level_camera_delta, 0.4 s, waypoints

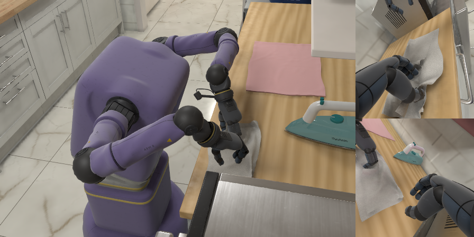R 96 705 735, 6 100 2, 97 -7 22, 28, tips 17 18 106, 26 62 107, 7 62 107. L 121 814 970, 1 100 0, -44 1 90, 37, tips 17 -16 105, 26 -68 106, 7 -68 106. Camera 1730, -4 61 79, 100 6 0

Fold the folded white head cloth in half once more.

R500500500500500500501t500499500i500501500m500501500 L500461502500500500542t500523500i500481500m500481500
